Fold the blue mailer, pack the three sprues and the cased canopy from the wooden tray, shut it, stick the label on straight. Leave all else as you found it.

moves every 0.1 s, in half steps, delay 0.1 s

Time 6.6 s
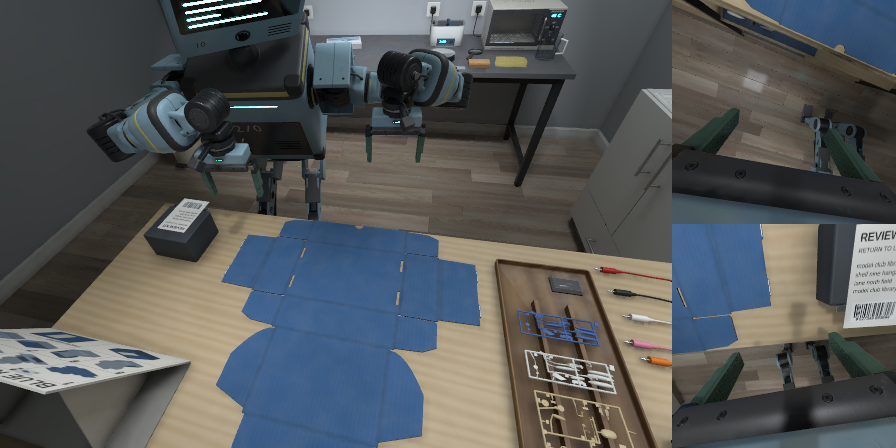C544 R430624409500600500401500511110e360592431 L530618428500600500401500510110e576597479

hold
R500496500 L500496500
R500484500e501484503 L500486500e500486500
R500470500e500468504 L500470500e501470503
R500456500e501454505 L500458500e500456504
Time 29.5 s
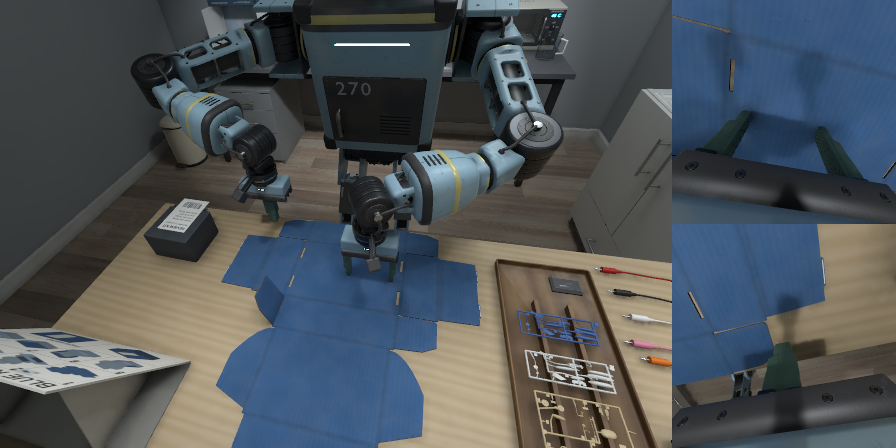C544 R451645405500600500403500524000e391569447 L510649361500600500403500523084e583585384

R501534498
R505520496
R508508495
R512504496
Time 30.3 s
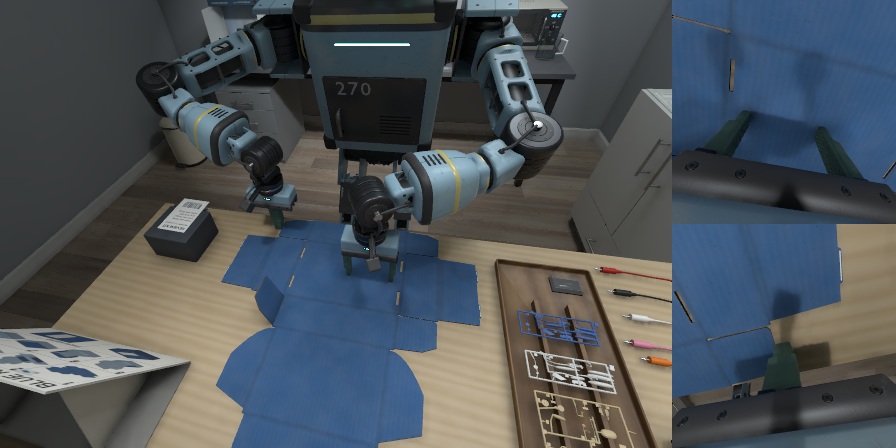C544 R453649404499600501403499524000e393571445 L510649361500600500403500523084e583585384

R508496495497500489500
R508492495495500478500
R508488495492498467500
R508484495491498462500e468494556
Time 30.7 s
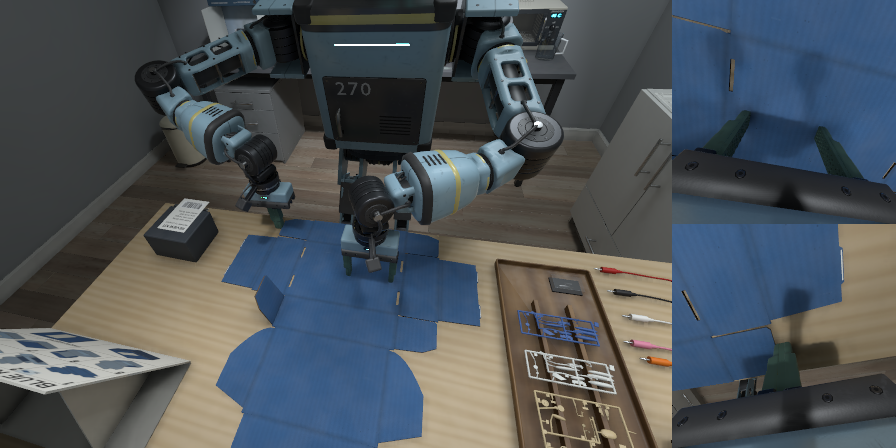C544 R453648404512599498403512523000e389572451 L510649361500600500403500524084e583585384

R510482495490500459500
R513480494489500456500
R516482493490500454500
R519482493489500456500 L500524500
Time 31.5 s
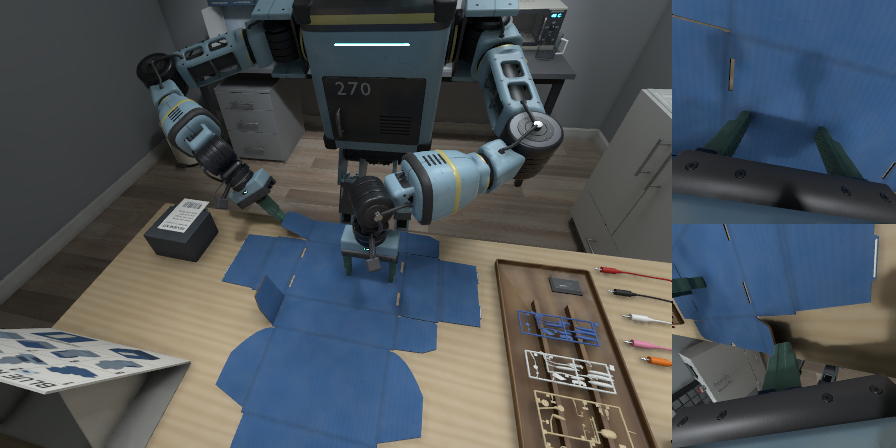C544 R457640403559580486423560519000e382573470 L510649361500600499403500524084e583585384

R552488487503500511500
R498504496500500500500 L500502496
hold
hold
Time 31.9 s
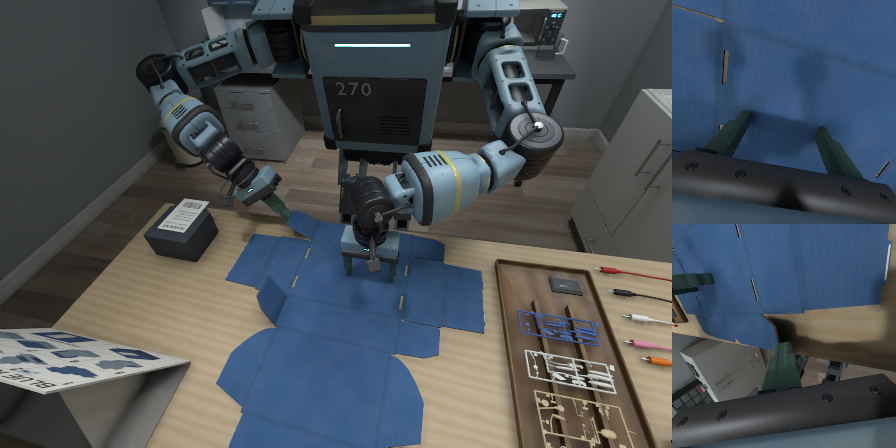C544 R459640403559580486422560519000e382574469 L510649360500600500403500523084e583585383

hold
hold
R490504505504504509500 L502506501
R481510512506508520500 L502510501
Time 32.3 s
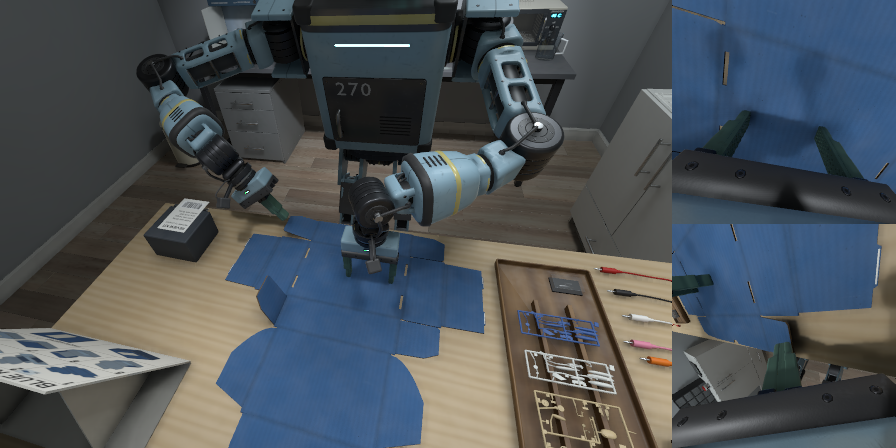C544 R458640403557581486421558520000e382573469 L510649360500600500403500523084e583585384

R482520510508506526500 L502514501
R489528507508502526500 L502518501
R496530502506500520500 L502520501
R504528498503500514500
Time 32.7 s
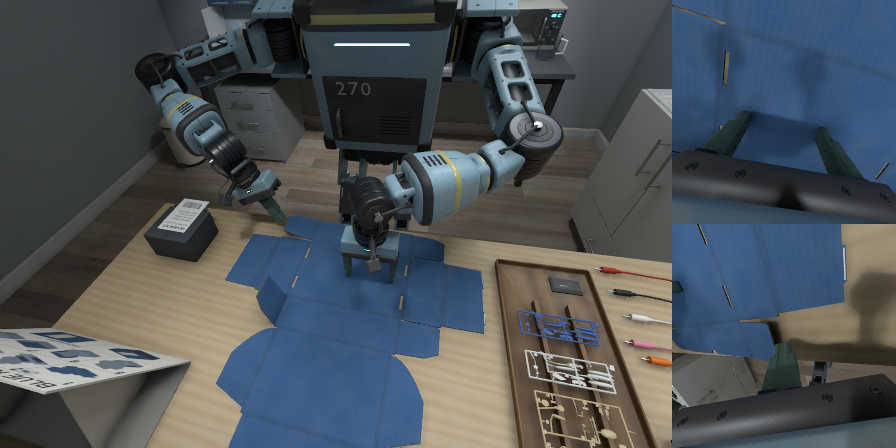C544 R455645405541590489413543524000e383573465 L510649360500600499403500523084e583585384

R512520496500500500500
R520510494498500485500
R523500493494500475500
R526490492493500473500
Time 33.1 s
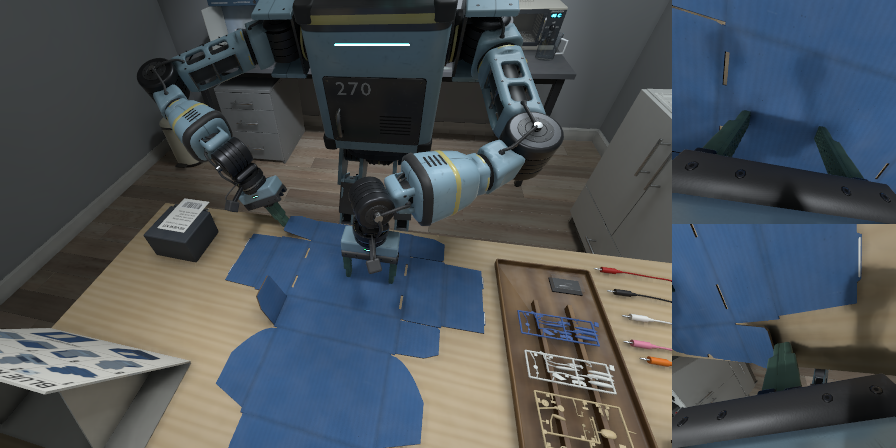C544 R458647404548587487416549524000e384575465 L510649360500600499403500523084e583585384

R535476489494500480500
R539466486e505490480
R543456484501500505500
R548456482505500515500
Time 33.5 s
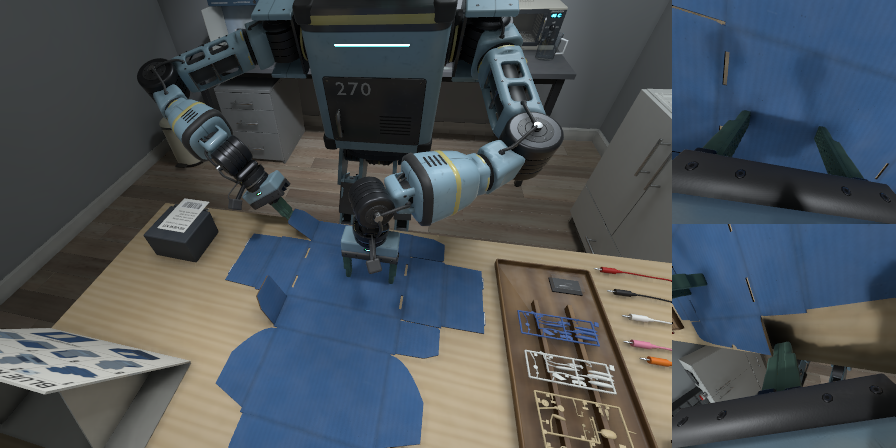C544 R467640402553583486420555522000e385574462 L510649360500600499403500523084e583585384

R554468481506500518500
R558486482506500518500
R557506483506500518500
R552520485506500518500
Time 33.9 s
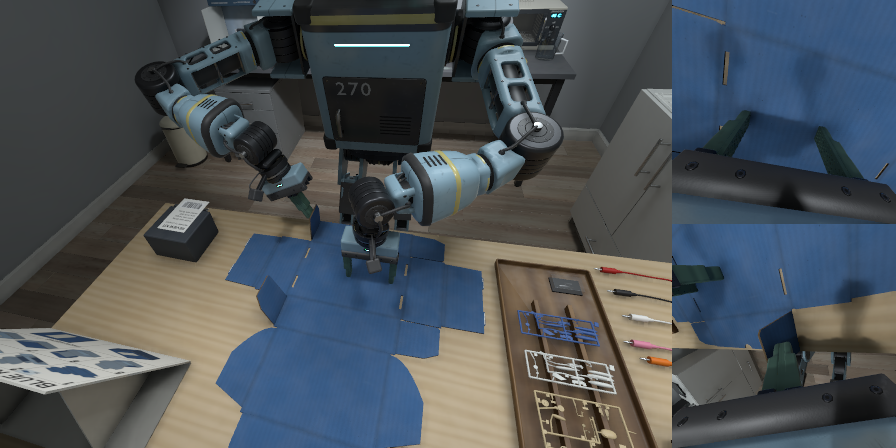C544 R479636398542590489413543525000e393572446 L510649360500600499403500523084e583585384

R546532486504500516500
R536530487503500514500
R510496495503500514500e527482467
R487454499504500516500
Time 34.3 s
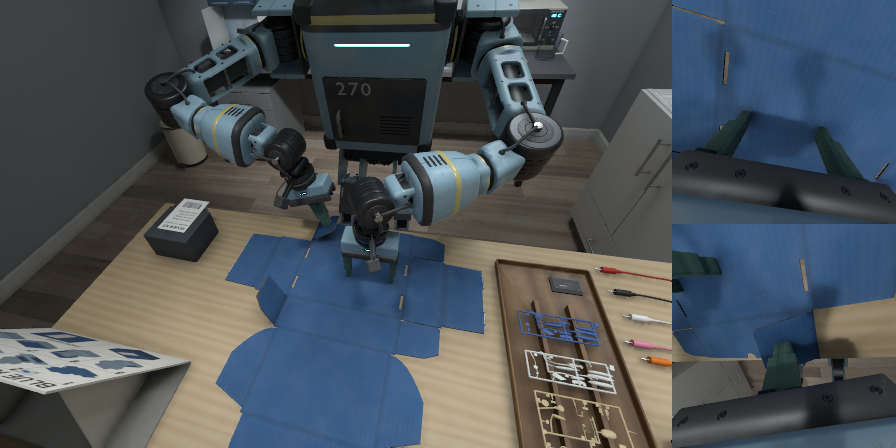C544 R486640396531595492409532526000e402573435 L510649360500600500403500523084e583585384

R465426500506500520500
R447424496508500521500
R421448487506500520500
R398478480505500515500
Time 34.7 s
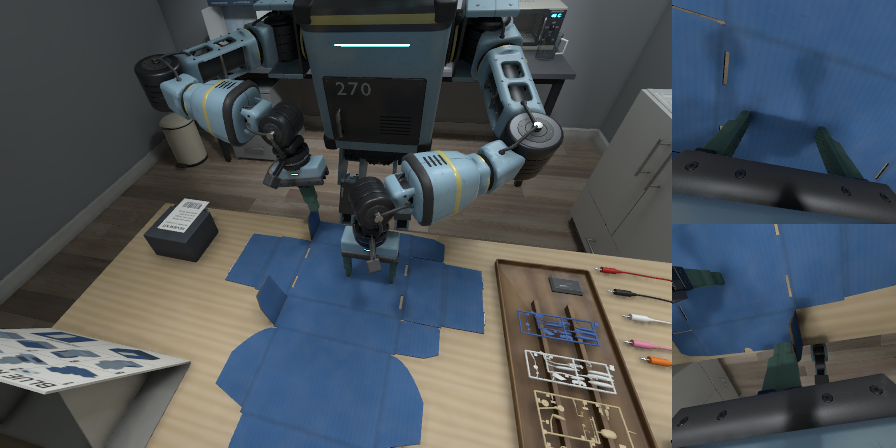C544 R475626396516599496405516527000e399562436 L510649360500600499403500523084e583585384

R384496476504500512500e460484546
R380502474503500511500e465486546
R385506474503500511500e470494542
R387512473504500512500e476498535
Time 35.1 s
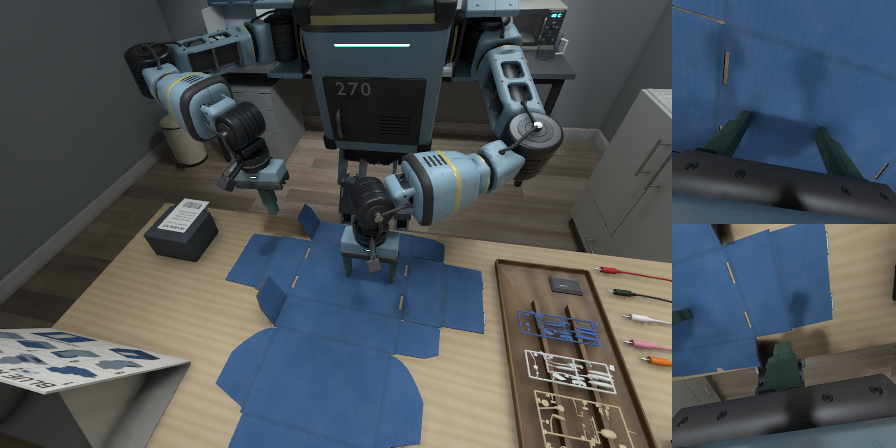C544 R449625391508600498404508527000e392559446 L510649360500600499403500523084e583585384

R399528474504500509500e486506522
R411540469502500508500
R427556470502500508500
R447562472
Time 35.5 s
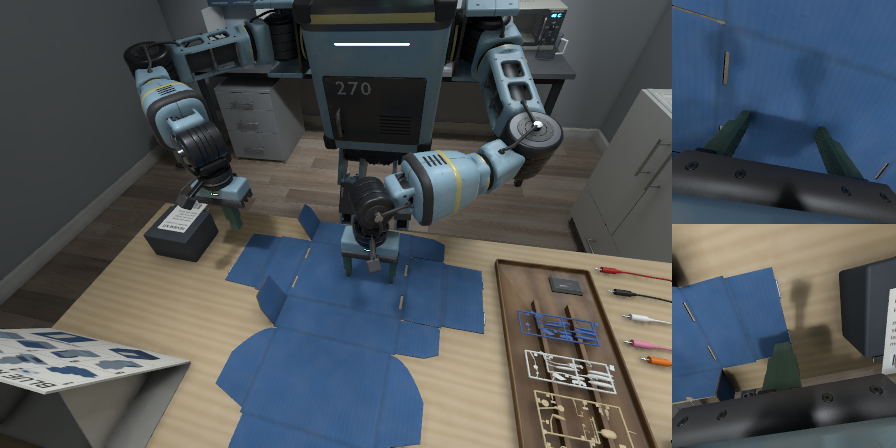C544 R430633385502600501404501527000e390562449 L510649360500600499403500523084e583585384

R472542481500500504500
R491514492
hold
R500500500500500500500
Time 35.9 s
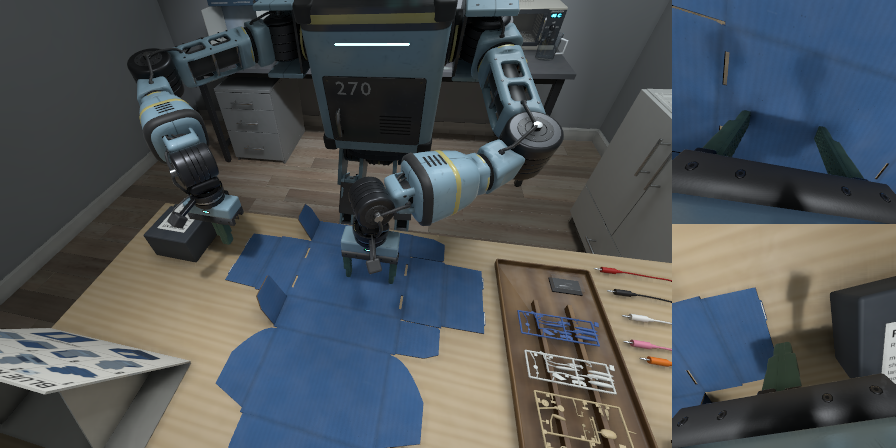C544 R426638383500600500404500527000e391564448 L510649360500600499403500523084e583585384

R499504497
R501522494
R502540492
R503548495
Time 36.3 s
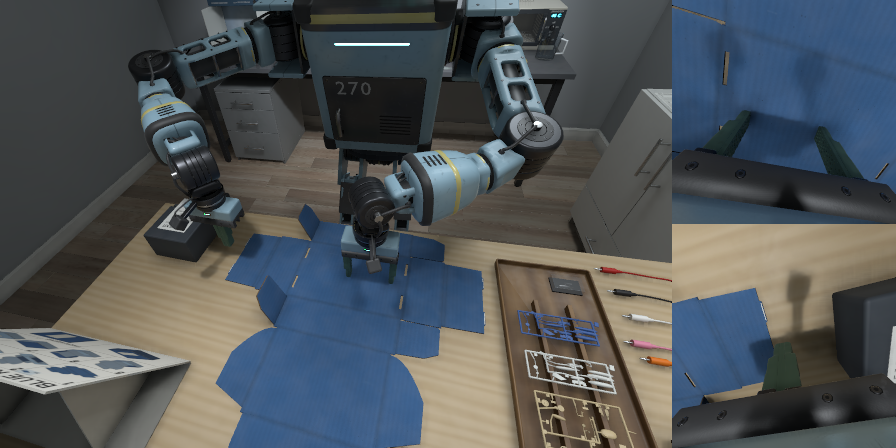C544 R427643382500600501404500527000e391566447 L510649360500600499403500523084e583585384

R504546498
R504536498
R504520498e504502493
R508510495
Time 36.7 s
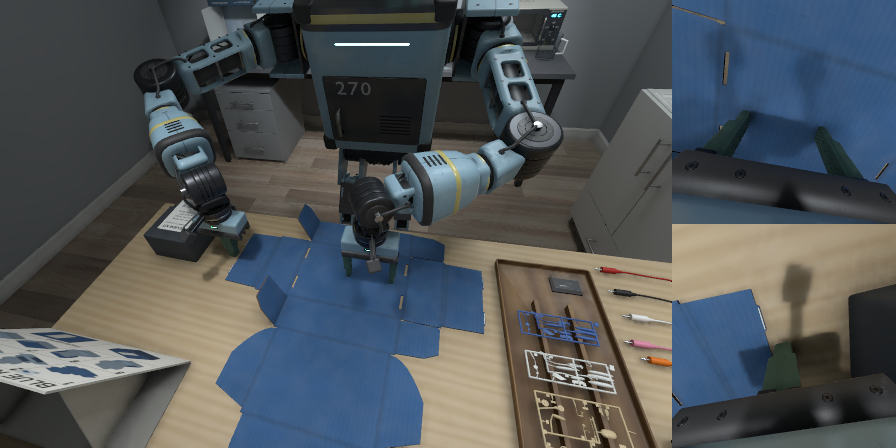C544 R427649382500600500404500527000e393569445 L510649360500600499403500523084e583585384

R512506496
R516506493
R518506494
R515504495
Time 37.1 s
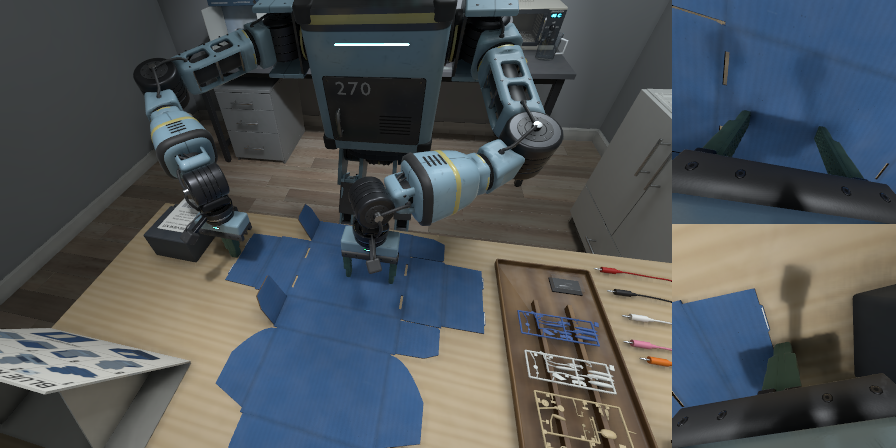C544 R429649381499600500404499527000e393569444 L510649360500600499403500523084e583585384

R509502496499498497500
R508498498497498489500
R508492498495500478500
R511488497493500470500
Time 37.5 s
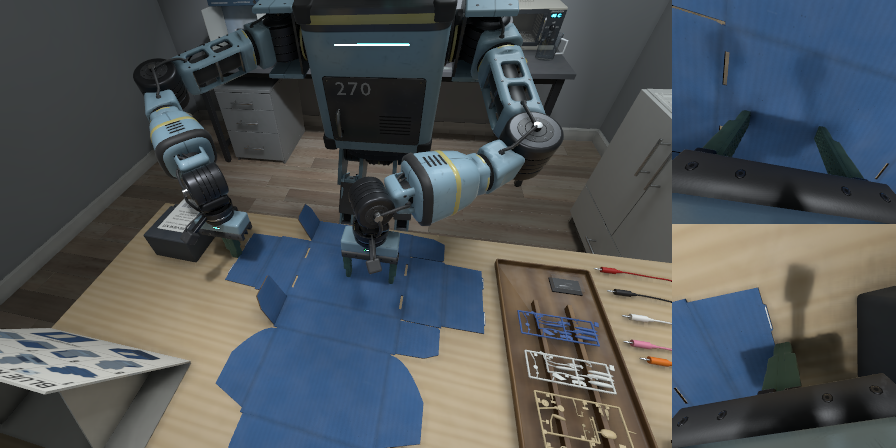C544 R429649381506600499404506527000e392569447 L510649360500600500403500523084e583585384

R513484498491498464500
R513482498490498459500
R514480497489500453500
R516480493488500455500
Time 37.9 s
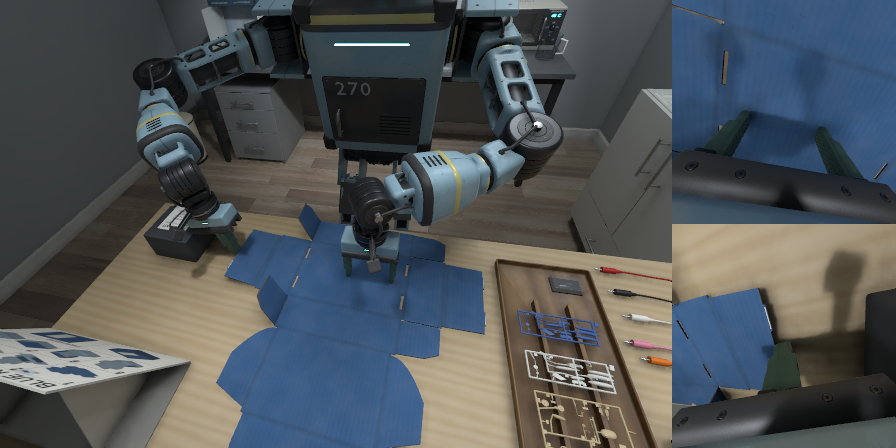C544 R430645381534594491410535526000e387572456 L510649360500600500403500523084e583585384

R519482493488500458500
R520482491490500463500
R521484492491500469500
R531486491495500481500e500504500
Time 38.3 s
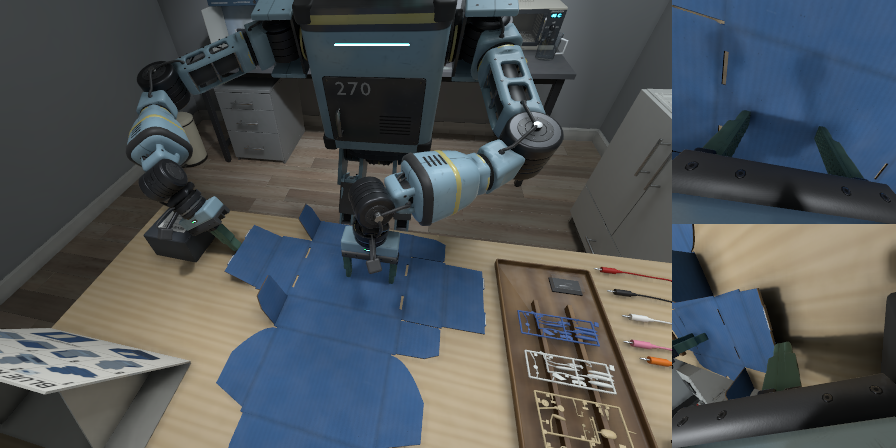C544 R432641381556581484422559522000e385576461 L510649360500600499403500523084e583585384

R540486489e504494486
R549478485503498507500
R546466481504500516500
R555456482505500519500
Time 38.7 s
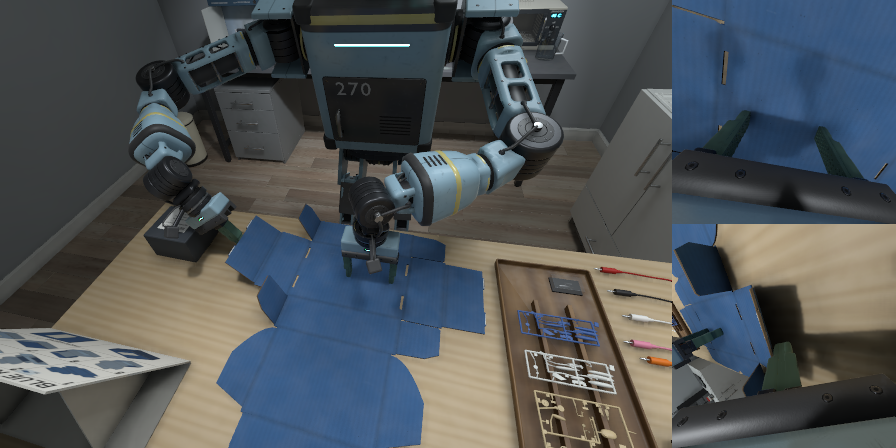C544 R440636378554583485420556523000e386573457 L510649360500600500403500523084e583585384

R565454481505500519500
R578468480506498520500
R588490479506498520500
R574516482507500519500e546486432
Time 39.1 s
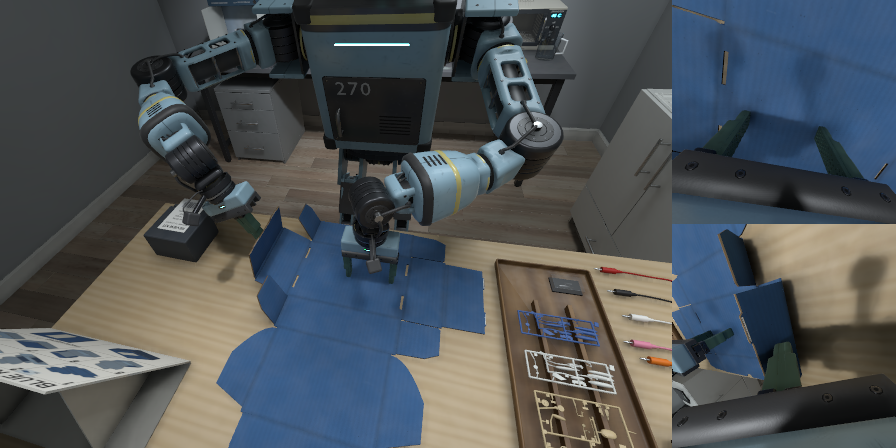C544 R455629374540591489412542524000e393567445 L510649360500600500403500523084e583585384

R560526485506500518500
R533498492506500518500
R509460496506500518500
R495432497505498522500
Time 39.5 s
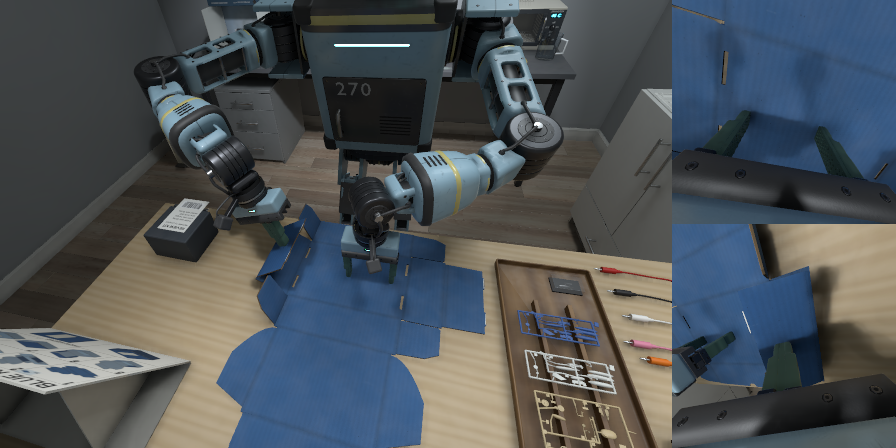C544 R463628372528596493408529526000e400563436 L510649360500600500403500523084e583585384

R493426500507498523500
R496450500505500515500
hold
hold
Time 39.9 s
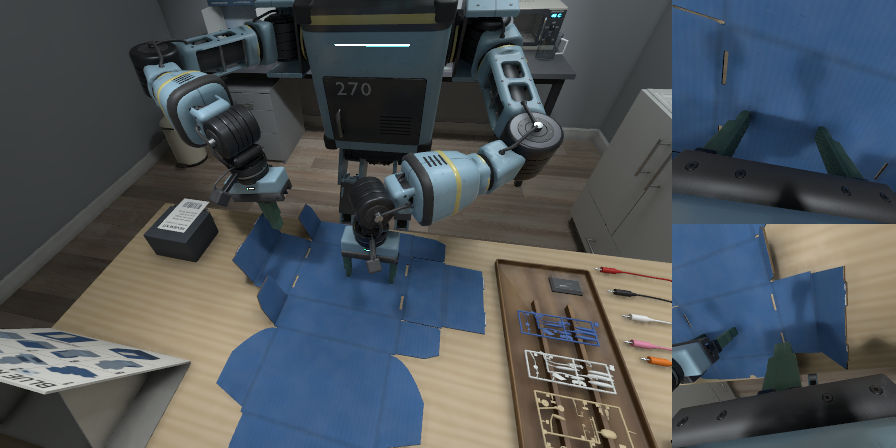C544 R462618373517598496405517526000e402556433 L510649360500600499403500523084e583585384

hold
R516504493495468501540e512496488 L511492490500500500460
R531508488489436503540e522500479 L523464474500502500460
R539508486488422504540e526506476 L541450445499502502460
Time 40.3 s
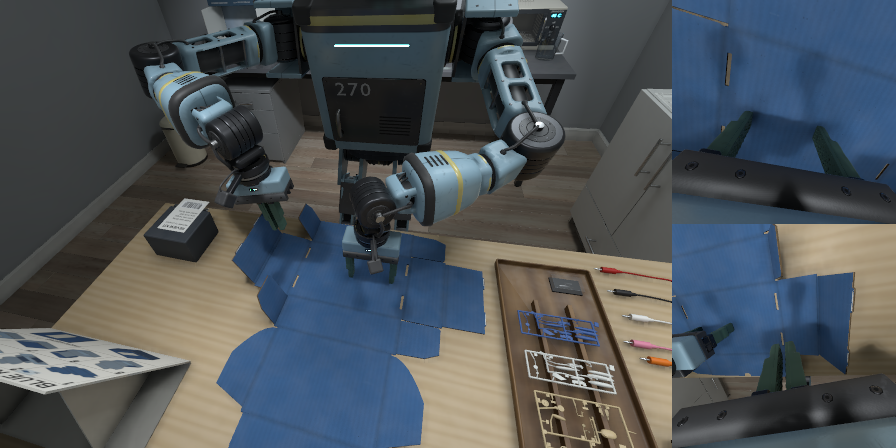C544 R465619371517598496401517503021e404556431 L512646358500600499403500524064e585583383

R541508487486422503540e529508476 L558458428502502501460
R541512490486422503540e528510477 L567464417502502501460
R540510489486422503540e530508478 L568462415500502500465
R537514490488424504530e530510478 L569464418
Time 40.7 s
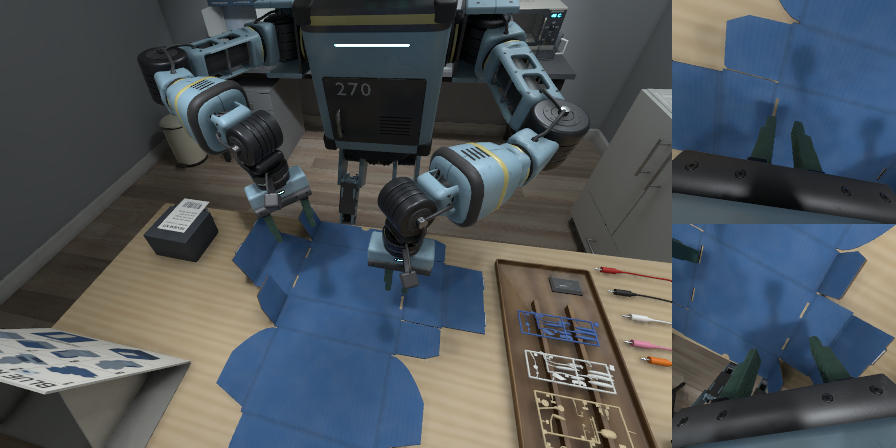C544 R474620369516599496416512446078e411558426 L526637341499600500403500525007e591577382

R537516490486422503500e529512480 L568466415500502500500
R533534492486422503500e525522482 L566476418
R523552493487428502500e520528486 L558492428
R511576497492446502500 L541526448498502499500
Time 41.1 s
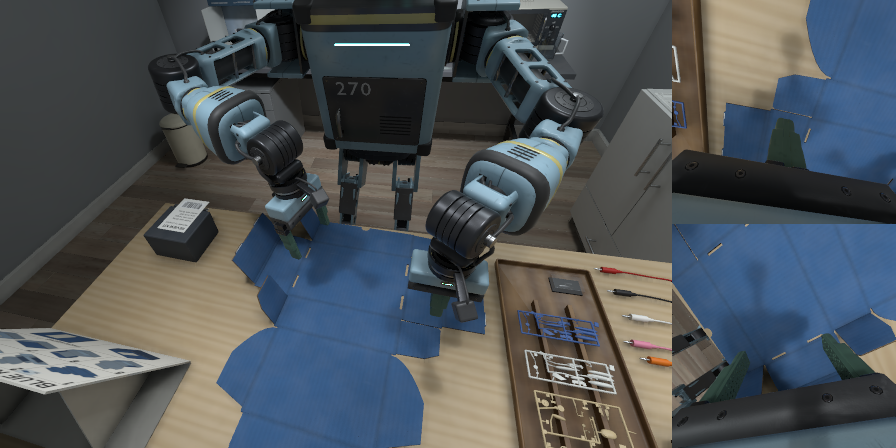C544 R481627367517599496459503409094e416562422 L540631323499600500404499526000e591572381

R503586499495468501500 L520552470
R498588499497486501500 L510546487
R500578500
R502562501
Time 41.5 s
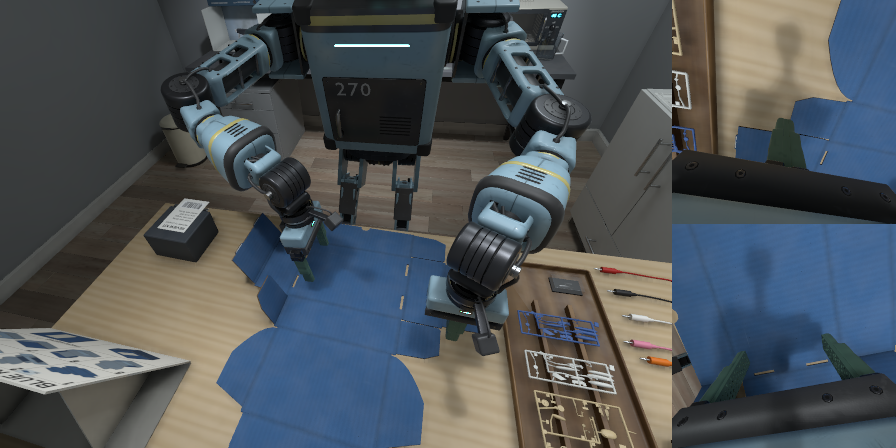C544 R481645366516599496473501404094e418572421 L543638319499600500404500527000e589575381

R502546501500500500500 L499502502
R500526500
R499522502
hold
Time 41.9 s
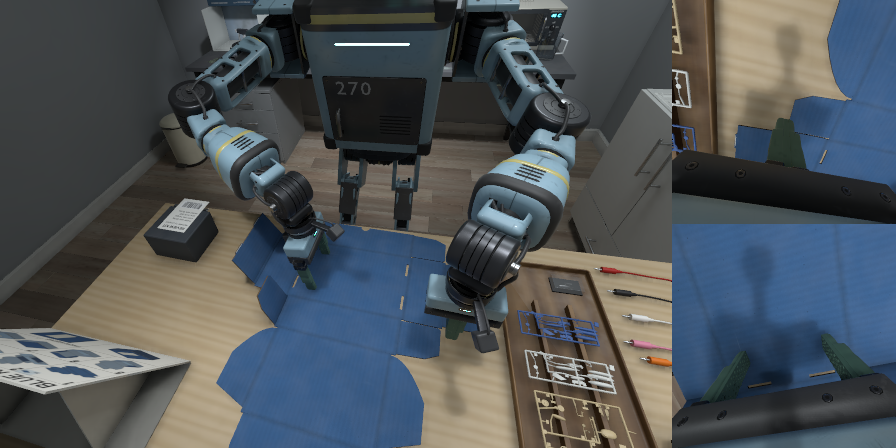C544 R481648366516599495473500404093e419574421 L543638320500600499404500527000e588576381

hold
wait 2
L499500495
hold
hold
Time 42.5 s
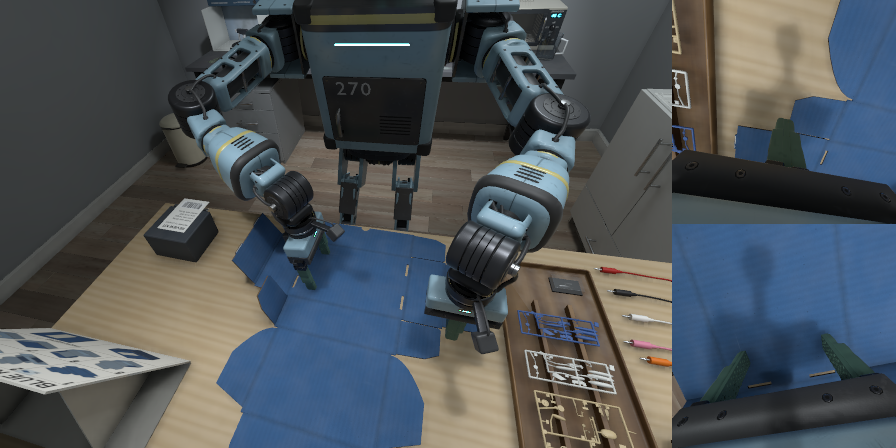C544 R481648366516599495473500404093e419574421 L543639320500600499404500527000e588576381

hold
L499522497
L501542498
L500550500503500499500
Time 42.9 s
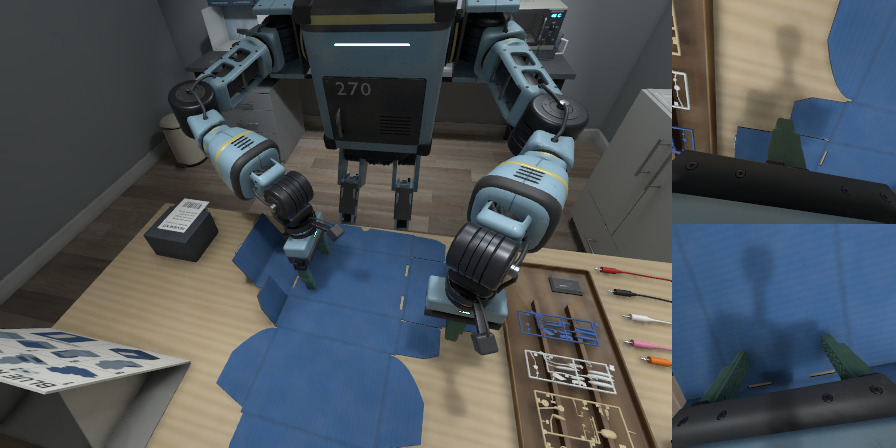C544 R481648366516599495473500404093e419574421 L543641320499600499404500527000e587578382

L499544497
L497534498
L497522498
L491510499
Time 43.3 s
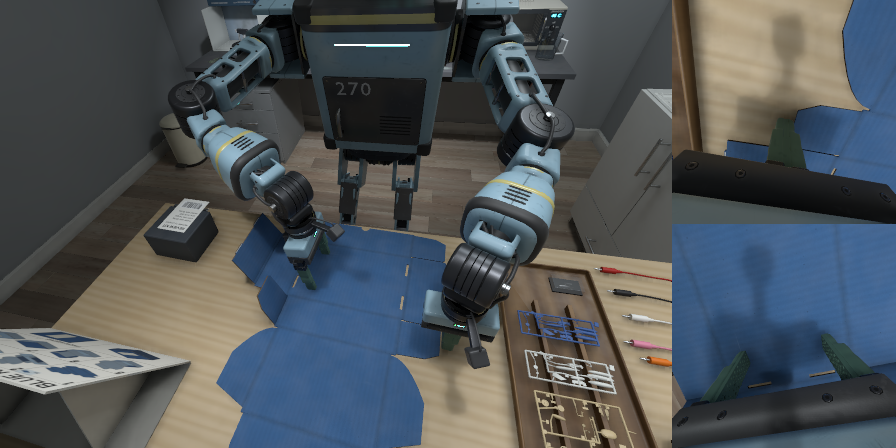C544 R481648366516599495473500404093e419574421 L543650320500600500404500527000e584581383

L487506502
L482504503500500500500
L482504503
hold
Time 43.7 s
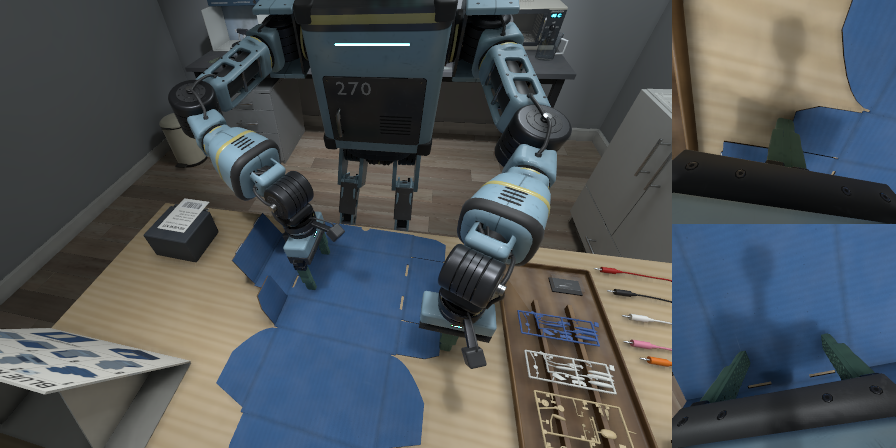C544 R481648366516599495473500404093e419574421 L542650320501600500404501526000e583581383

L483500501501502505500
L483498501504502512500
L485492502505500522500
L484488504509500531500
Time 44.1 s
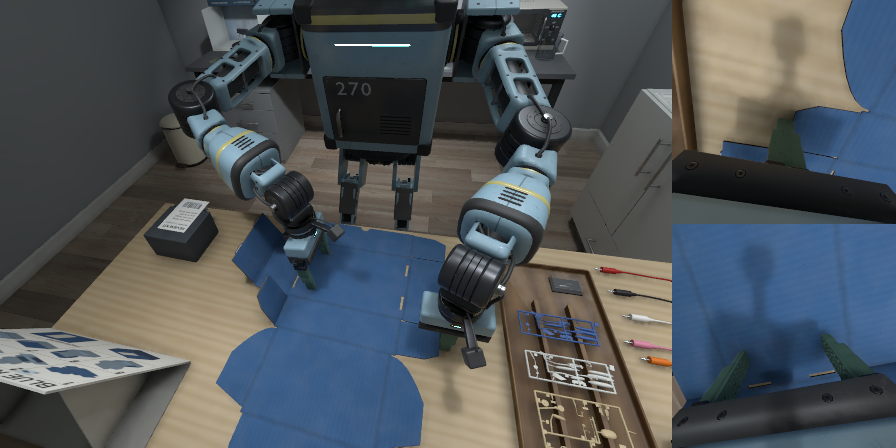C544 R481648366516599495472500404093e419574421 L542649320497600501404497526000e586581383

L482486506510502537500
L482484506512502542500
L480482506514502546500e525508506
L477482507514502546500
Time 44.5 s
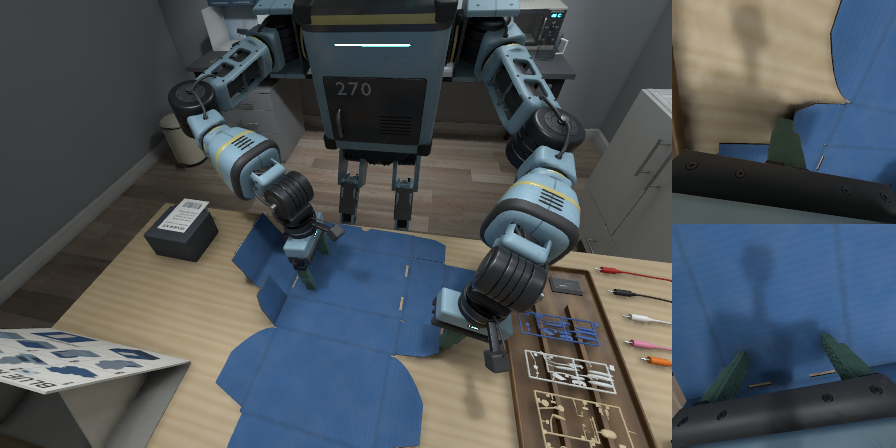C544 R481648366516599495472500404093e419574421 L541646320470595507408469525000e592583383

L474484508513502543500
L471486508512502538500
L469488509510502530500
L462492512506502518500
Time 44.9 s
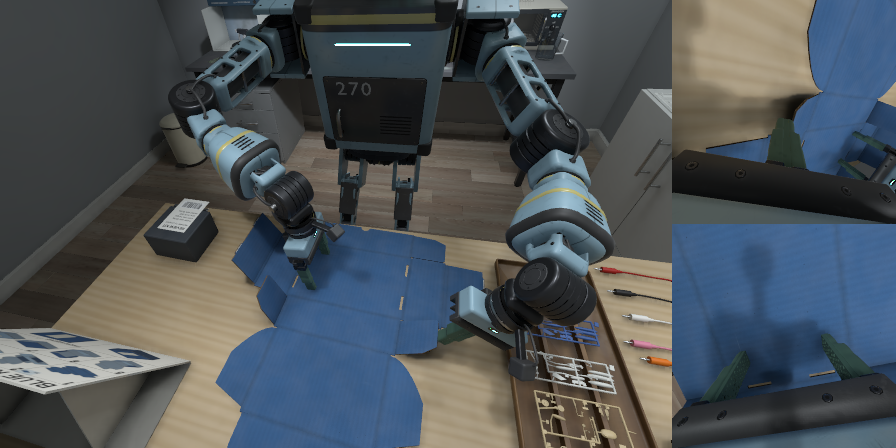C544 R481648366516599495472500404093e419574421 L539641320445582515421443522000e593585384

L451494515
L443488517497502489500
L452474510494500475500
L449478511494500475500
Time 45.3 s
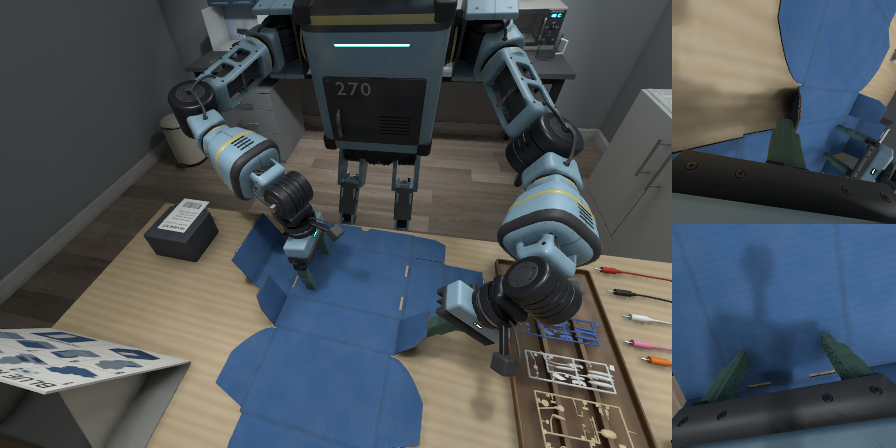C544 R481648366516599495472500404093e419574421 L529638324446583515420444523000e591584384

L442492514495500481500
L442506514494500482500
L446518512496500484500
L452532510496500484500
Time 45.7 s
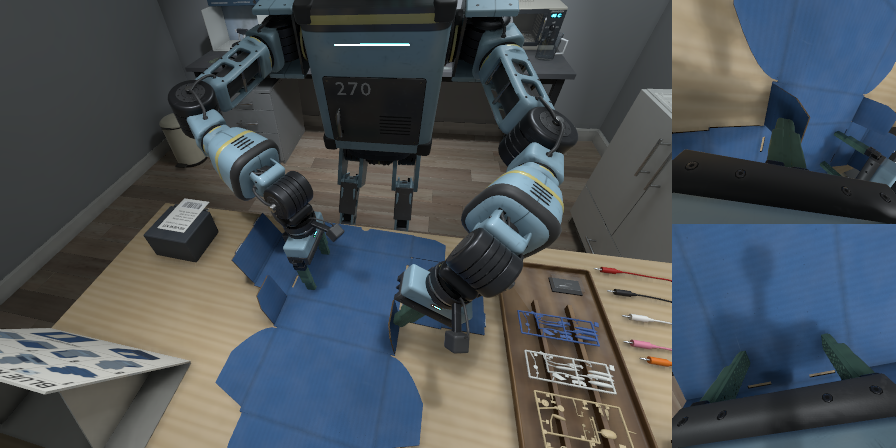C544 R481648366516599495472500404093e419574421 L518637327460591511413458525000e583582383

L460534508497500486500e452496501
L486498501497500486500
L512454496496500484500
L536432499494500480500
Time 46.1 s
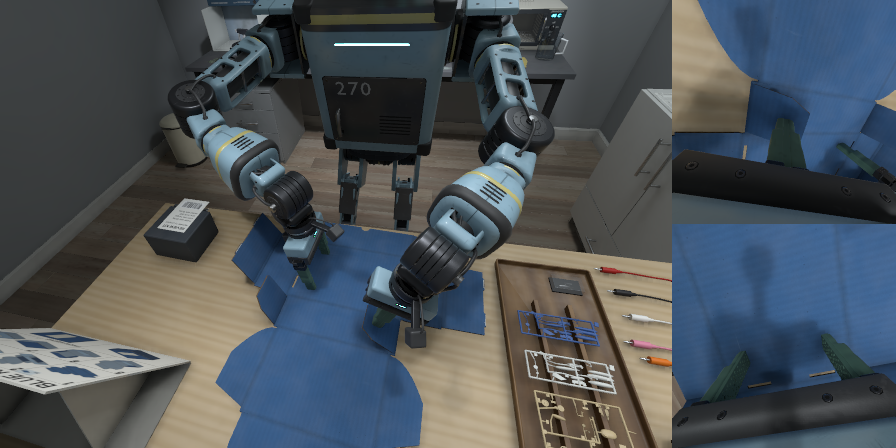C544 R481648366516599495472500404093e419574421 L512638328470595508408469526000e578579382

L548432510495500478500
L560450532497500482500
L568476553497500486500e594486503
L575496569497500489500e606496511
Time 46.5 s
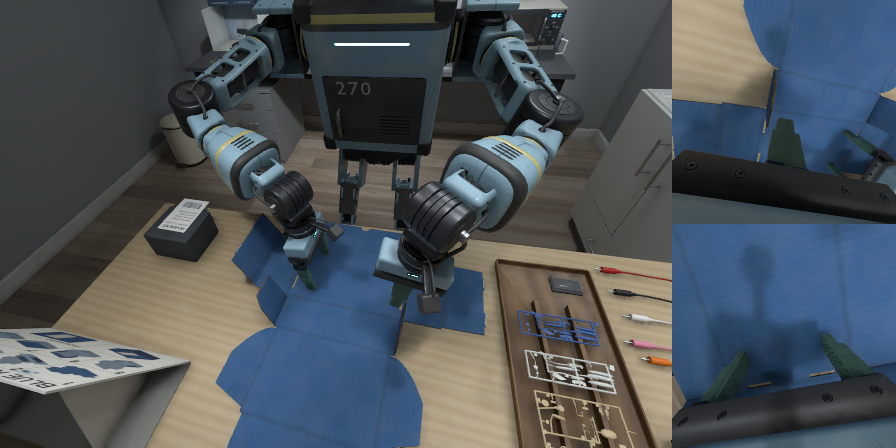C544 R481648366516599495472500404093e419574421 L523626333484599504405483526000e593573381

Re501504498 L575504581501500491500e602502520
L576510584501500491500e597504526
L573504580501500491500
L575510581501500491500
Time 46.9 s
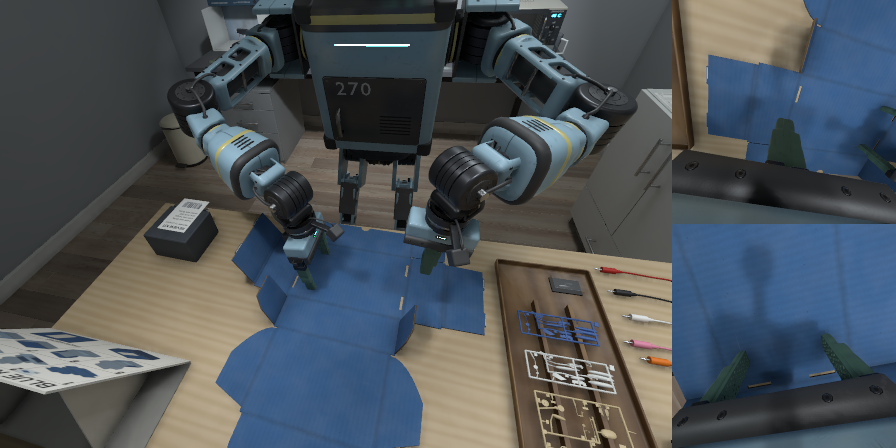C544 R481648366516599495472500404093e419573421 L539626350491600501404491527000e614573387

L573518580501500491500
L565530575500500493500
L551542566500502493500
L540550562501502494500
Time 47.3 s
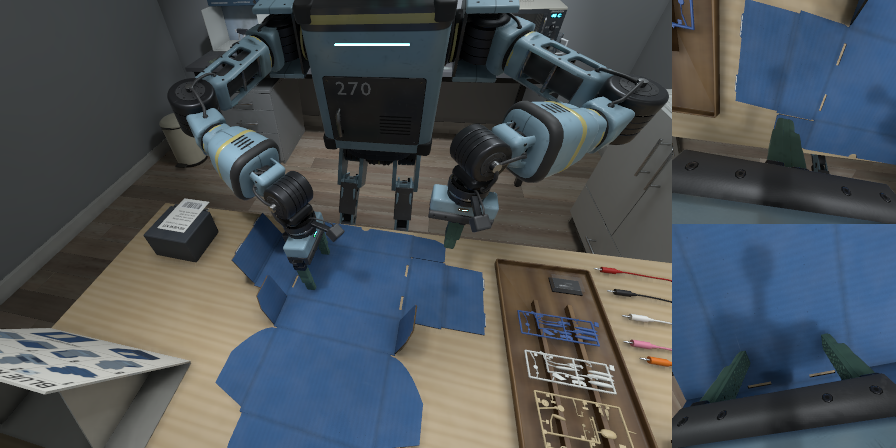C544 R481648366516599495472500404093e419573421 L554630367497600500404497527000e629575395

L530550551500500496500e529510522
L516532528
L505512508501500498500
hold
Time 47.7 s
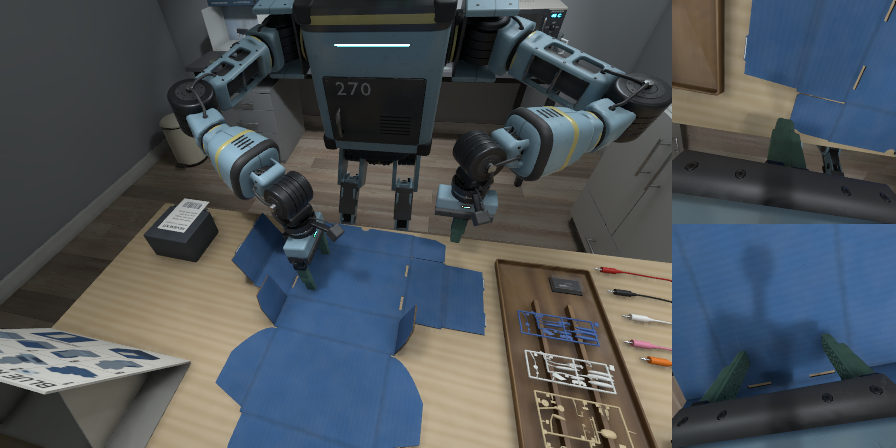C544 R481648366516599495472500404093e419573421 L559638376499600499404500527000e633576398

hold
hold
hold
L499504497
hold
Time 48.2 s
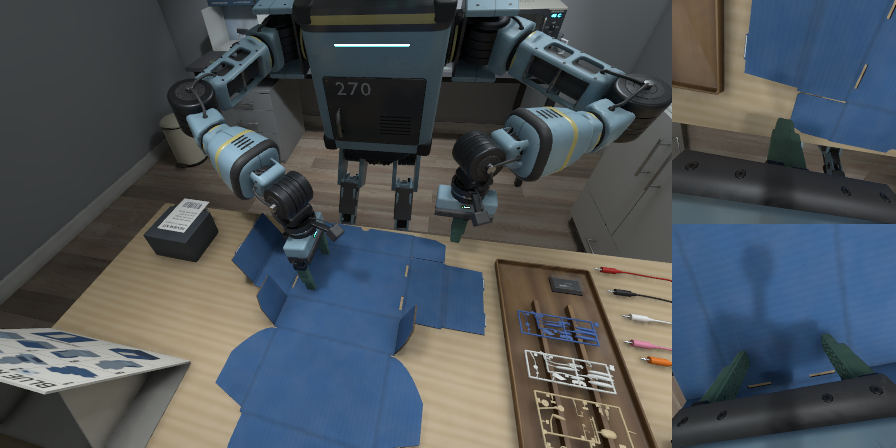C544 R481648366516599495472500404093e419573421 L559638376500600500404500527000e633576397

hold
hold
L499522497
L498544499
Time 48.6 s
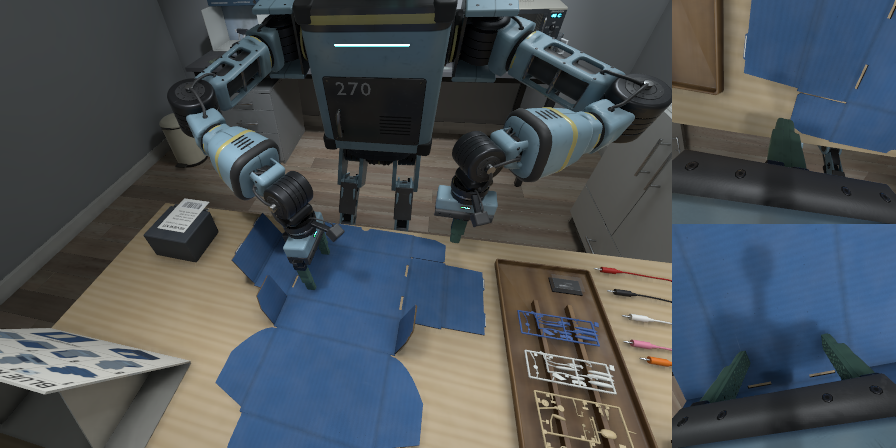C544 R481648366516599495472500404093e419573421 L559640376500600500404500527000e632577398

L498552499
L498546496
L497534498
L495520497
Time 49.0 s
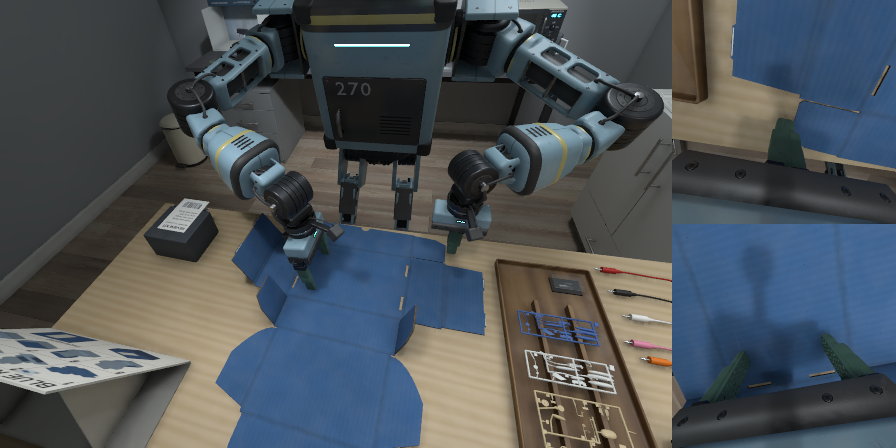C544 R481648366516599495472500404093e419573421 L558649376500600500404500527000e631581398

L491510499
L488506500
L483506501
L482504503
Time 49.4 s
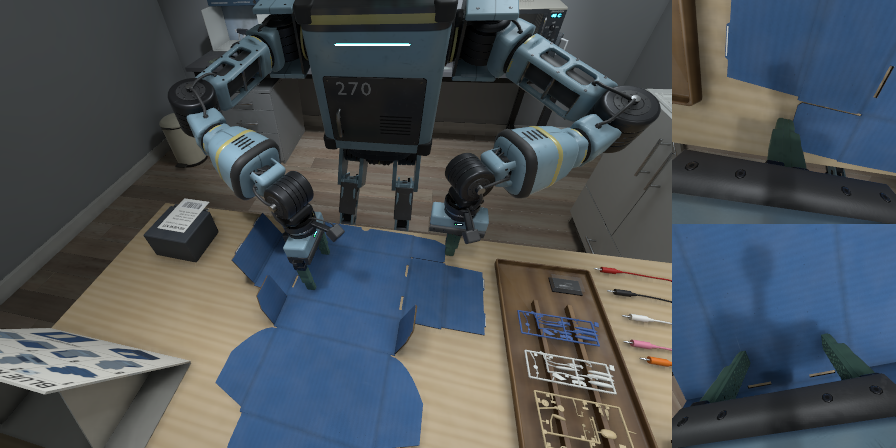C544 R481648366516599495472500404093e419573421 L558650376501600500404501527000e630582397

hold
L482502503501500505500
L482498503503500514500
L483494501507502523500
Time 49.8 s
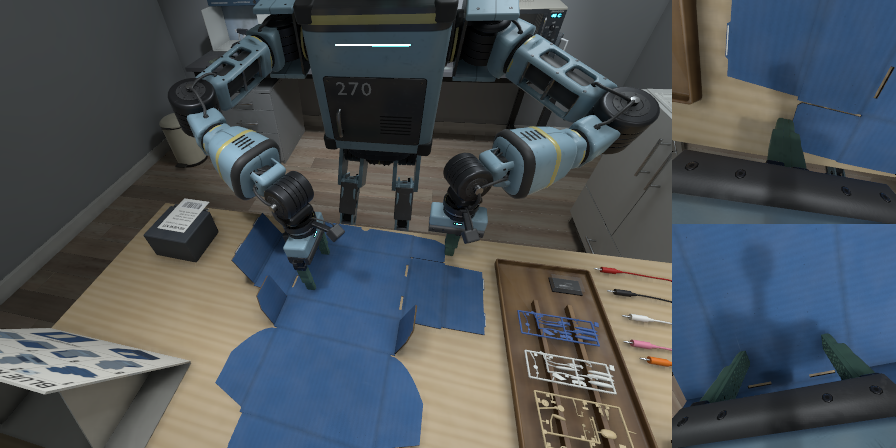C544 R481648366516599495473500404093e419573421 L558650377499600500403499526000e630582398

L484488500508502533500
L484482500509500538500
L484478500511500544500
L483478501513500548500
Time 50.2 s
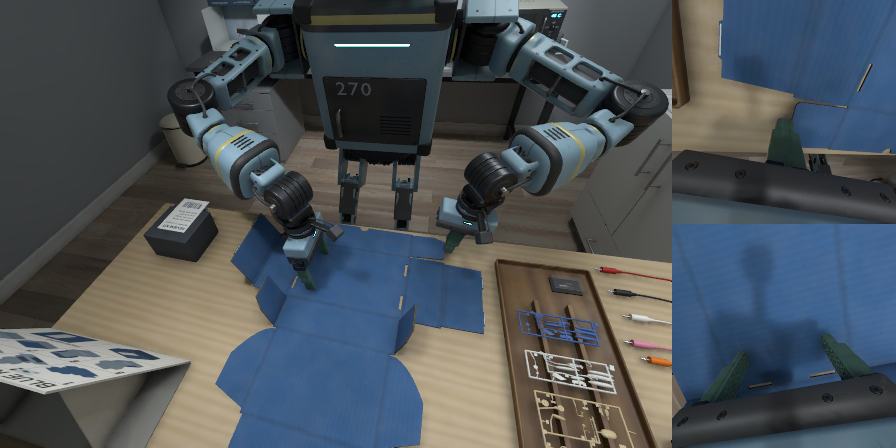C544 R481648366516599495473500404094e419573421 L557646377475597508407474525000e639581404

L478480501511500547500
L476482502511500544500
L473484502509500538500e516500519
L470486503508500533500
